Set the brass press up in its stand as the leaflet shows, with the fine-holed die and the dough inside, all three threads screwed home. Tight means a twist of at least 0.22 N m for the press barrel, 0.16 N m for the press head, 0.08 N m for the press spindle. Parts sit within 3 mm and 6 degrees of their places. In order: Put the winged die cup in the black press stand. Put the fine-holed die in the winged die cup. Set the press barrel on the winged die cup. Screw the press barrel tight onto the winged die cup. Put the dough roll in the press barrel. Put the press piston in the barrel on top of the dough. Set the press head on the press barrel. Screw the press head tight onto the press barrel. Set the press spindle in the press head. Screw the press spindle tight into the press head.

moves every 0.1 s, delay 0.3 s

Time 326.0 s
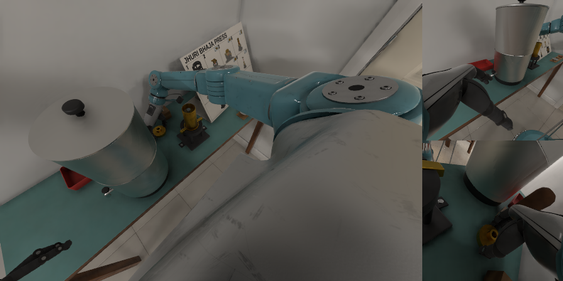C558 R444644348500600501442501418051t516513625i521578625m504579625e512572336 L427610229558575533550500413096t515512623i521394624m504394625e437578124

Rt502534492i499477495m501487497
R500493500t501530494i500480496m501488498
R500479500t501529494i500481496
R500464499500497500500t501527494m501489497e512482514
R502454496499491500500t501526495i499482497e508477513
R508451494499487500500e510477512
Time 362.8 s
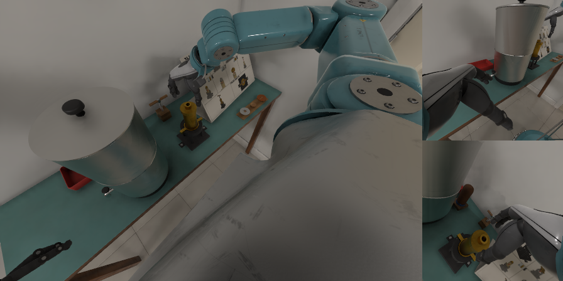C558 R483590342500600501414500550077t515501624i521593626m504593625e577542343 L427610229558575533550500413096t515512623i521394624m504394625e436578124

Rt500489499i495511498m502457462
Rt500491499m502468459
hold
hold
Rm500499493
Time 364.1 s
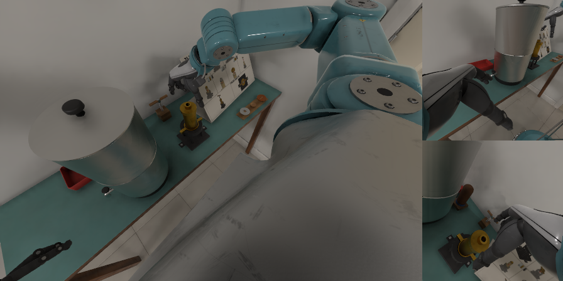C558 R482590343500600501413500550070t515489623i516604624m506544575e576542344 L427610229558575533550500413096t515512623i521394624m504394625e436578124

R462509529t500513500i500491500e464501509
R464512530t500513500i500490500
R466515530t500501500i500497500
R468517529500499501500t501509499i501491499m500500498
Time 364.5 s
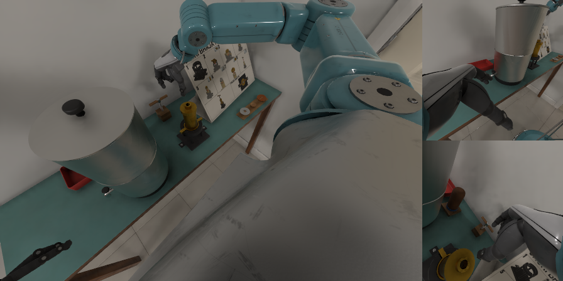C558 R468590354500600500412500547043t515507624i515586626m506544575e563543348 L427610229558575533550500413096t515512623i521394624m504394625e436578124

R471518526500498501500t500499500i500496500m500500499
R476517519501498501500t500503500i500496500
R481514513501497500500t500506499i500492499
R490509507t501520496i502480495m500500498
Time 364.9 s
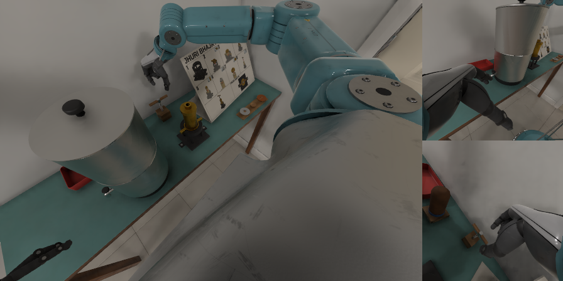C558 R454595366500600499412500547029t515516624i515577626m506544574e548545350 L427610229558575533550500413096t515512623i521394624m504394625e436578124

R497503502t500501500i500499500m500500501
R500500500i499508501
hold
hold
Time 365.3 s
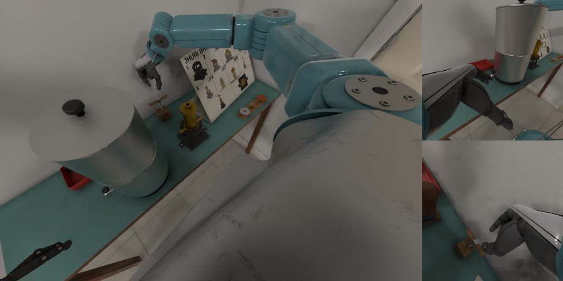C558 R446601372500600499410501543013t515526623i516565624m506543573e539548350 L427610229558575533550500413096t515512623i521394624m504394625e437578124

R500512500
R500525499e499507499
R499533499500499500500e497510499
R499532500
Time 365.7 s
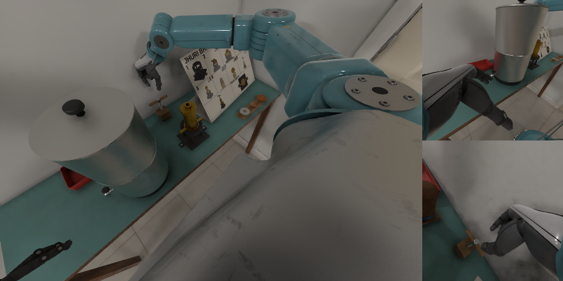C558 R446601372500600500410500543022t515521624i515572625m506543574e539548350 L427610229558575533550500413096t515512623i521394624m504394625e436578124

R500528500
R500522500
R500512500
hold
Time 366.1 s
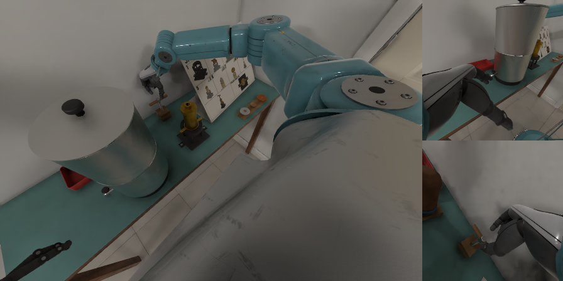C558 R446613372500600500410500543022t515521624i515573625m506543574e538552350 L427609229558574533550500413096t515512623i521394624m504394625e437578124

hold
Rt500503500i500498500
Rt500505500i500496500
hold
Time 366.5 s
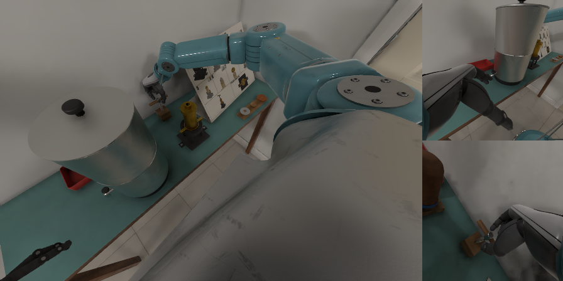C558 R446618372500600500410500543022t515521624i515573625m506543574e537554349 L427609229558575533550500413096t515512623i521394624m504394625e436578124

Rt500504500i500496500
Rt500503500i500496500
Rt500503500i500496500
Rt500503500i500496500
Rt500503500i500496500
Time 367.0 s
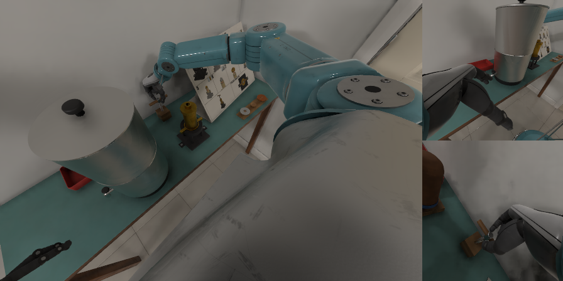C558 R446618372500600500410500543015t515526624i515569625m506543574e537554349 L427609229558575533550500413096t515512623i521394624m504394625e436578124

Rt500504500i500496500
Ri500496500
Rt500503500i500495500
Rt499504500i500495500
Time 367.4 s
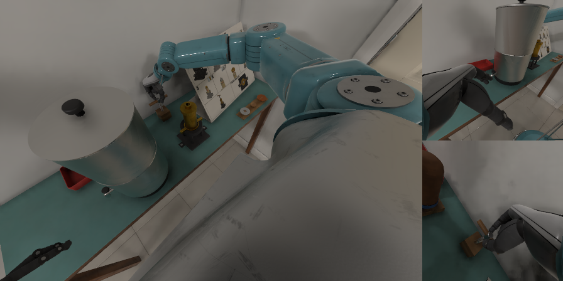C558 R446618372500600500410500543010t515529624i515564625m506543574e537554349 L427609229558575533550500413096t515512623i521394624m504394625e436578124

Rt499500500i500499500
Rt501511497i502489496m500500498
Rt503523491i504478490m500500497
Rt504531486i506471485m500500497
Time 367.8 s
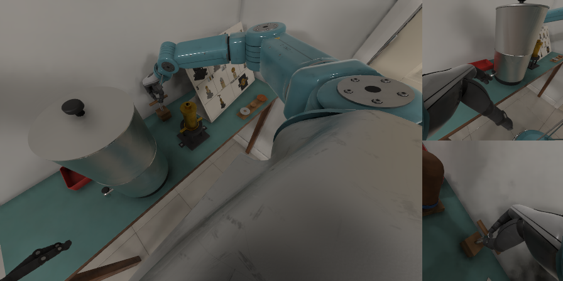C558 R446618372500600500410500543005t515532624i515560626m506543574e537554349 L427609229558575533550500413096t515512623i521394624m504394625e436578124

R500500500m500500497
Rm500500497
R500493500m500500497
R500480500i506471486m500500497
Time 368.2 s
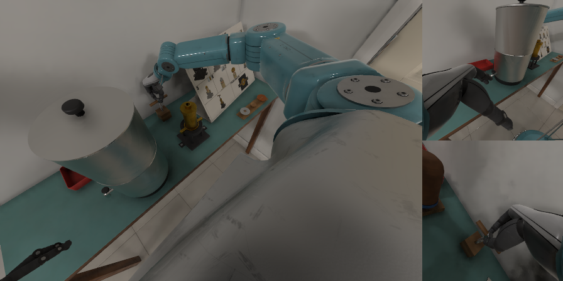C558 R446619372500600500410500543002t515534624i516558625m506544572e537554349 L427609229558575533550500413096t515512623i521394624m504394625e436578124

R500465499
R500454498m500500497
R501450493e506478502
R501451484500500500500i506471485m500500497e506478502
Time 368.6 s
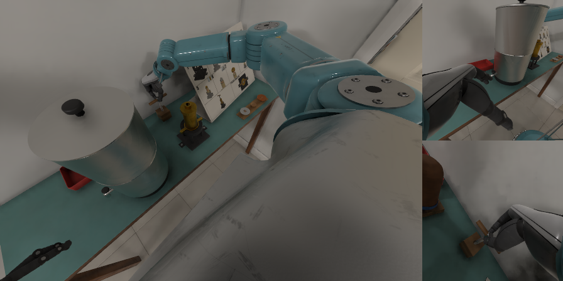C558 R446615372500600500410500543002t515534624i516558625m506544568e538553349 L427609229558575533550500413096t515512623i521394624m504394625e437578124

R502454478e507480501
R502456475m500501498e504482501
R501455474e501481500
R501456473
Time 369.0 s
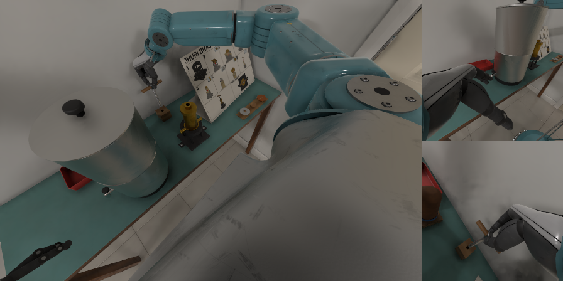C558 R446596369499600500410499543002t515535624i516558625m506544565e540545350 L427610229558575533550500413096t515512623i521394624m504394625e436578124

R501456474
R502458474
R501462477
R501469481
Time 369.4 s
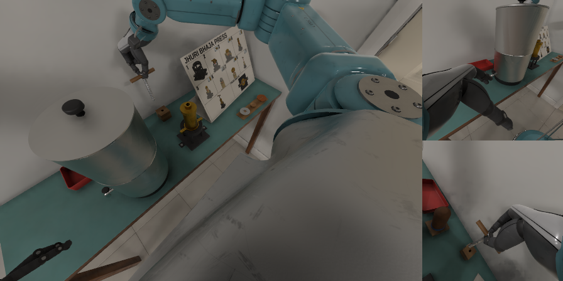C558 R446577358499600501410499543002t515535624i516558625m506545563e541538350 L427610229558574533550500413096t515512623i521394624m504394625e436578124

R501479488
R500490495
hold
R500500500
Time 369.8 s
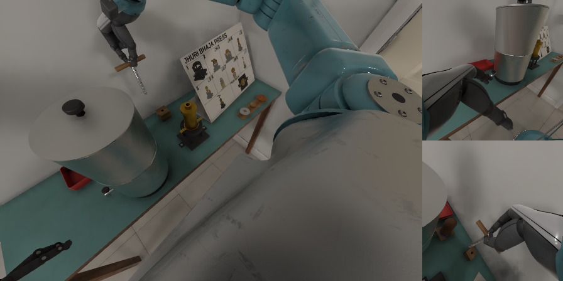C558 R447562349499600500410499543002t515535624i516558625m506545563e540531350 L427610229558574533550500413096t515512623i521394624m504394625e436578124

hold
B499499500
B493495497
B481488492
B468479486
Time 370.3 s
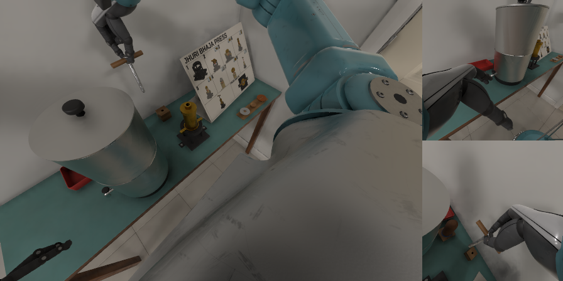C558 R447559347500600500410500543002t515535624i516558625m506545563e539530350 L427610229558575533550500413096t515512623i521394624m504394625e436578124

B459473483
B455470481
B456471481
B461474484
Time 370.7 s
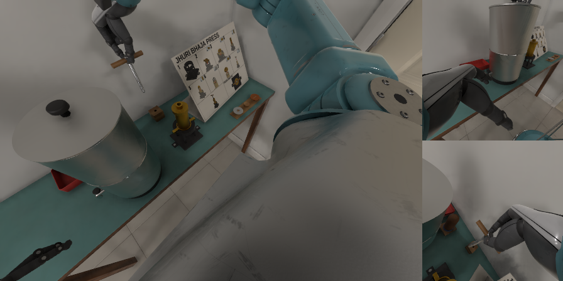C558 R448559347500600500410500543002t515535624i516558625m506545563e540530350 L427610229558574533550500413096t515512623i521394624m504394625e437578124

B471481488
B485490493
hold
hold
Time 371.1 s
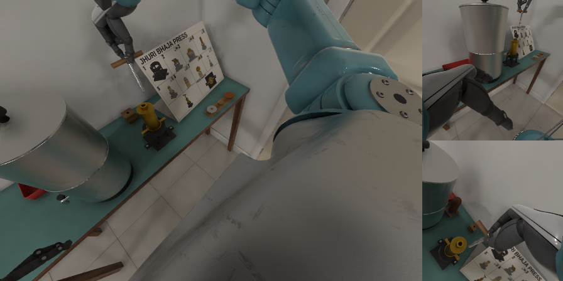C558 R447559347500600500410499543002t515535624i516558625m506545563e539530350 L427610229558575533550500413096t515512623i521394624m504394625e436578124

hold
hold
hold
hold
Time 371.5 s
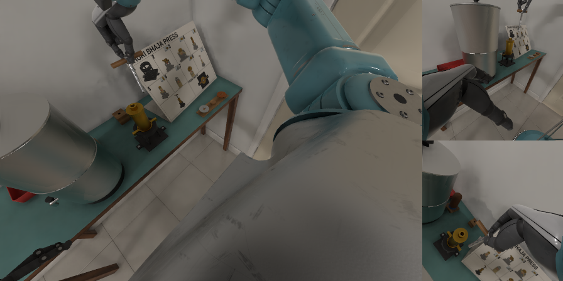C558 R447559347500600500410500543002t515535624i516558625m506545563e539530350 L427610229558574533550500413096t515512623i521394624m504394625e437578124

hold
Li499500500m500507500
Li497500500m500533494
Li495500500m501555473
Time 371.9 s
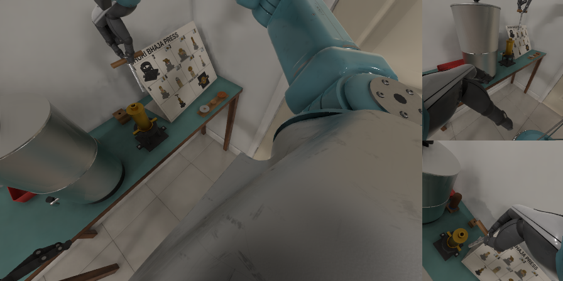C558 R447559347500600500410500543002t515535624i516558625m506545563e539530350 L427610229558575533550500413096t515512623i521394624m504394625e437578124

Li495500500m502549457
Lm502526462
Lm501508479
Lm500503492
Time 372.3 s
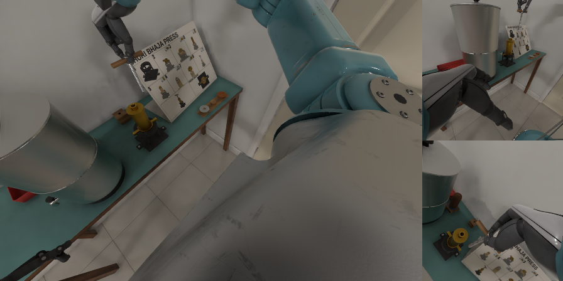C558 R447559347500600500410500543002t515535624i516558625m506545563e539530350 L427610229558575533550500413085t515512623i518395624m504430617e436578124

Lm500500495
hold
hold
hold
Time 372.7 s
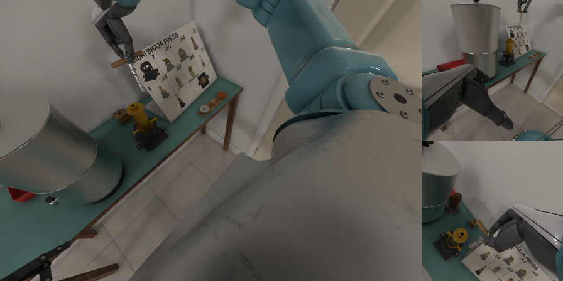C558 R447559347500600500410500543002t515535624i516558625m506545563e539530350 L427610229558575533550500413072t515512623i515395624m506457578e436578124

R500485500 L501501514501500500500t500496501i500510502
R499471500 L503501529503500501500t500490502
R496465498 L508499542504500501500t500492501i500508501e482526530
R492471495500499500500 L513497548505500501500t500494500i500505500e489537539
R484497491500497500500 L518495551505500501500t500496500i500503500e494541546
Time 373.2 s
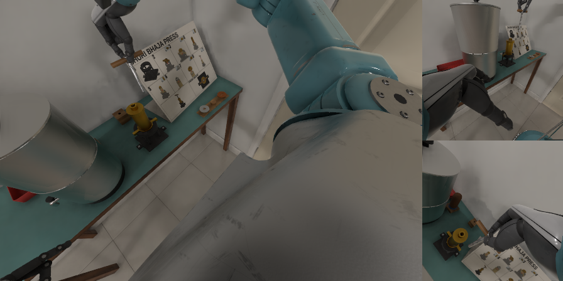C558 R447557347500600500410500543002t515535624i516558625m506545563e539530350 L427610231558574533550500413070t515511623i515397624m506456575e435578125

R478526488500496500500 L522493550504500501500t500499500i500501500e499540550
R478542489500495500500 L524491548504500501500t500493501i500507501m500500498e503536552
R482541491500495500500 L526488547504500501500t500498500i500500499m500500499
R490533494 L527485545504497500500t500497500i500503500
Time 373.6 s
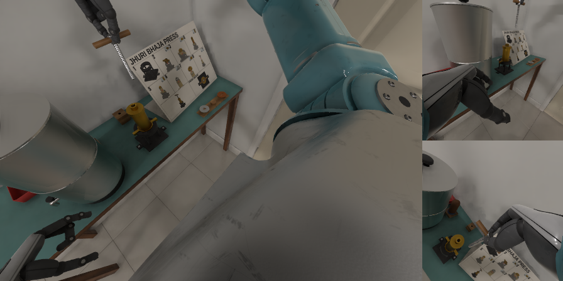C558 R444547345500600500409499541002t515535624i516558625m506545563e533525348 L432609250557573538549506413055t515502624i515407626m506456575e429592141

R496524497500498500500 L525482543503494498500t500501499i500496499
R499513500 L521481541502489495500
L517480539501485493500
L512480533500483493500i500499500
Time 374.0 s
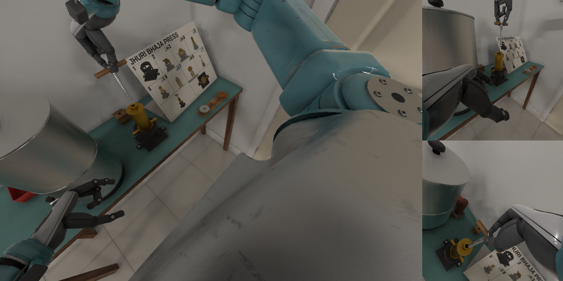C558 R436564341501600500407500536002t515535624i516558625m506545563e529532348 L443604270556571542550511414050t515498625i515410625m506456574e431605163

L508480527500482493500e514504540
Rt505529487m500500499 L503484525501482493500e502498532
L498490527501482493500e495495529
L492499533501482494500e491492528
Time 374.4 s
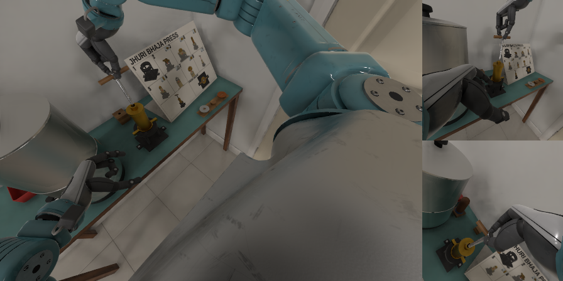C558 R436567341500600500406500535002t515535624i516558625m506545563e529534349 L450596286553566553566507425052t515499624i515407625m506456574e441612185

L487506539502482497500e487489527
L485512539502481499500e487488524
L483516537503481500500e496491523
L483518534503481500500e511497523
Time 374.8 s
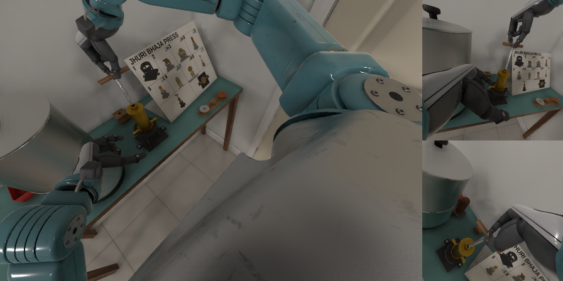C558 R436567341500600500406500535002t516535624i516558625m506545563e529534349 L449592299544561566584500445052t515499624i515407625m506456574e440611198

L485519532503482501500e521500524
L487520533503484501500e515495525
L490522535502486500500e502487528
L494524537502488499500e495481532
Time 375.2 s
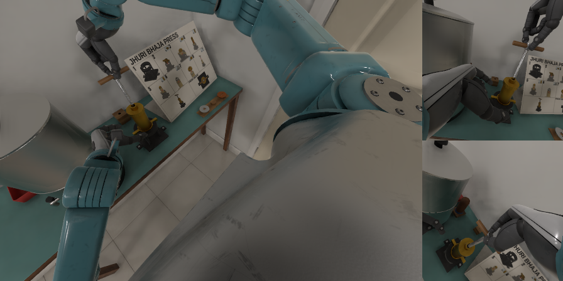C558 R436567341500600500406500535002t516535624i516558625m506545563e529534349 L441597315525558578595500470052t515499624i515407625m506456574e438607208

L499525537502490498500e496478534
L501521531502492499500e499479530
L500514522502494499500e502484522
L500508511e502491512
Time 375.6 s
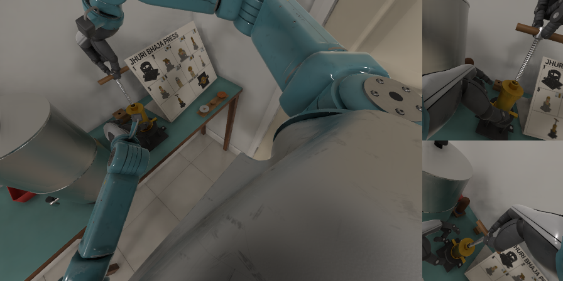C558 R436567341500600500406500535002t516535624i516558625m506545563e529534349 L436606330508555583600501490052t515499624i515407625m506456574e441602220

hold
hold
Lt500496500i500504500
Lt500490500i500510500
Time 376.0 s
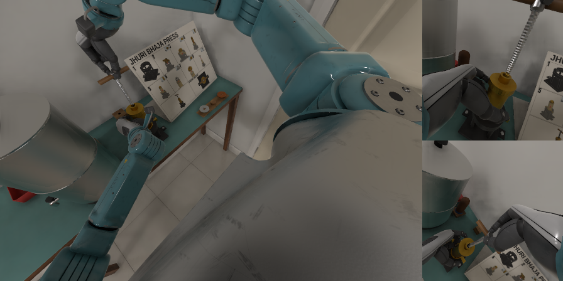C558 R436567341500600500406500535002t516535624i516558625m506545563e529534349 L436612340501552585600500499052t515499624i515407625m506456574e441596230

Lt500487500i500513500
Lt500487500i500513500
Lt500489500i500513500
Lt500491500i500503500
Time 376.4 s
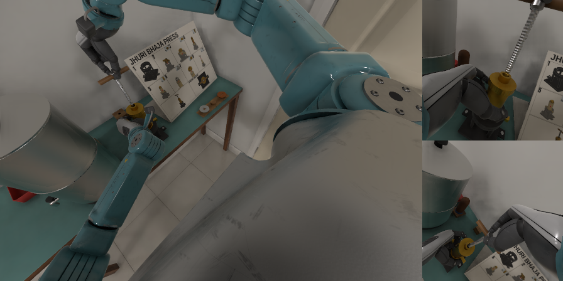C558 R436567341500600500406500535002t516535624i516558625m506545563e529534349 L436612340501553585600500499042t515492624i515414625m506456574e441596230

Lt500498500i500505500
Lt501486498i502518497m500500498
Lt502474493i504530492m500500497
Lt502471492i504532491m500500497
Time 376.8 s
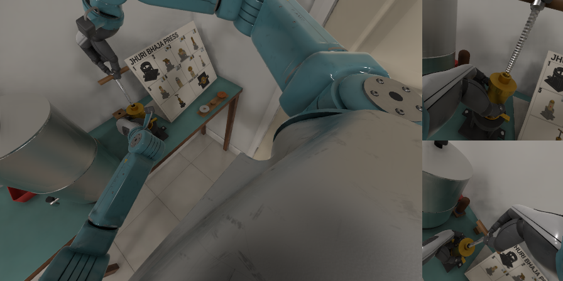C558 R436567341500600500406500535002t516535624i516558625m506545563e529534349 L436612340501553585600500499029t515483625i515421625m506456574e441596230

Lt503468490i504534489m500500497
Lt503468491m500500497
Lm500500497
Lm500500497
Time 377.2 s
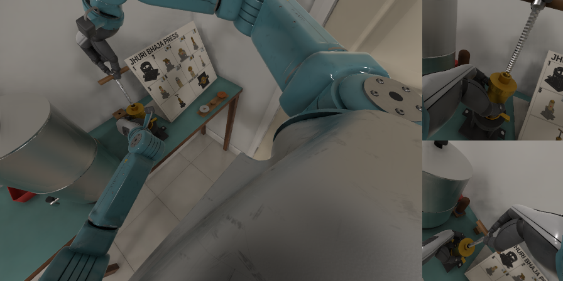C558 R436567341500600500406500535002t516535624i516558625m506545563e529534349 L436613340501553585600500499027t515482624i516424625m506456571e441596230

hold
Lm501500497
R501500500500502501500
R501501500500505502500 Lm500500497
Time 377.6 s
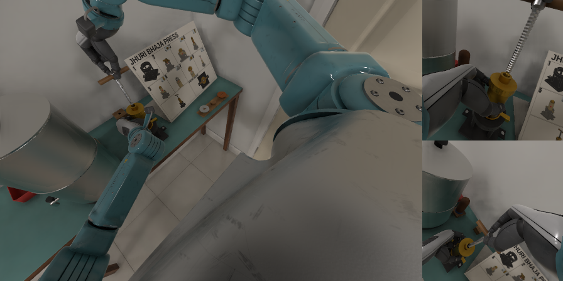C558 R436567341500600500406500535002t516535624i516558625m506545563e529534349 L436613340501553585600500499027t515482624i515424625m506456566e441596230

R501502500500505502500
R501504501
R501505500
R500505500
R500504500
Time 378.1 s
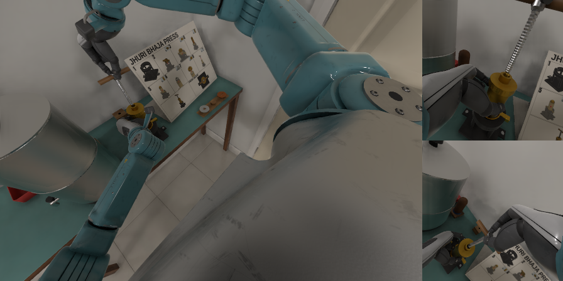C558 R436568341498600500408498539002t516535624i516558625m506545563e529534349 L436612340501553585600500499027t515482624i515424625m506456563e441596230

R500504500
R501503500
R500500500 L500500500
hold
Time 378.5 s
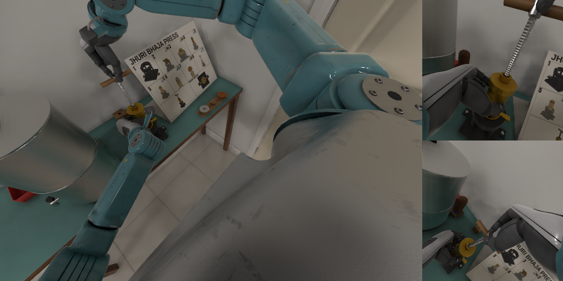C558 R436570341498600500408498540002t516535624i516558625m506545563e530535349 L436613340501553585600500499027t515482624i515424625m506456563e441596230

hold
hold
hold
hold
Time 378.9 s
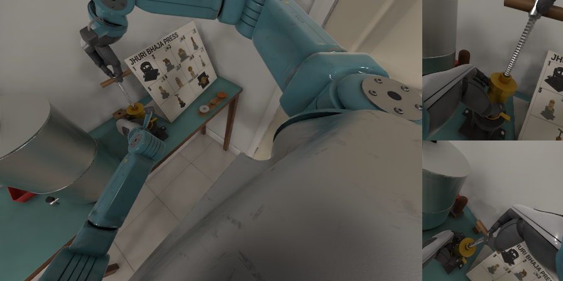C558 R436570341498600500408498540002t516535624i516558625m506545563e530535349 L436613340501553585600500499027t515482624i515424625m506456563e441596230

R500501500500516500500
R500502500500532500500
R500502500500538500500
R500502500500538500500
R500502500500539500500e469493489
R500502500501539500500
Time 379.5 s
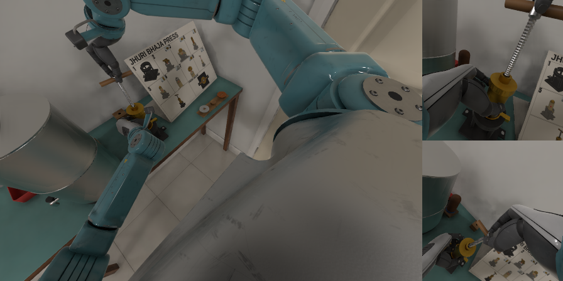C558 R436570341498600500419498558002t516535624i516558625m506545563e527534348 L436613340501553585600500499027t515482624i515424625m506456563e441596230

R500502500500539499500e467489484
R500501500500537499500e472482483
R501499500500524500500e482481487
R500497500
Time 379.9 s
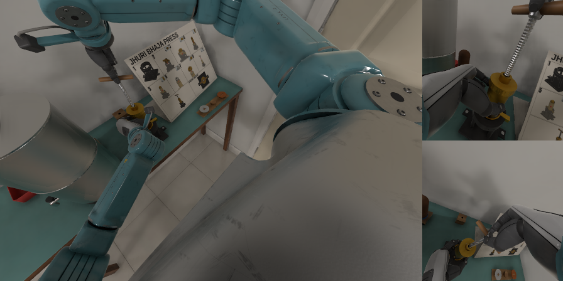C558 R436570342498600502462498592002t516535624i516558625m506545563e515532344 L436612340501553585600500499027t515482624i515424625m506456563e441596230

hold
hold
R500499500t502516495i503485494e500495499
Rt500501500i500499500e501493499
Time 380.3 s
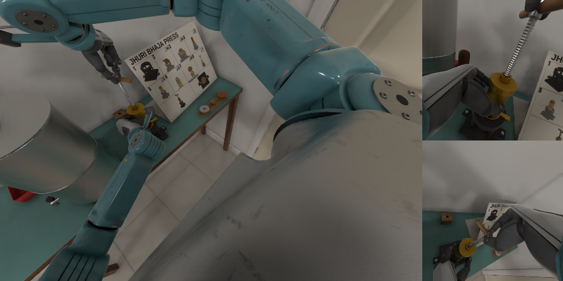C558 R436570341499600502496498600002t516534624i516558625m506545563e507526339 L436613340501553585600500499027t515482624i515424625m506456563e441596230

R501500500t500499500i500501500
Rt500499500i499501500
Rt500499499i499501499
R500500500t500498499i499502499
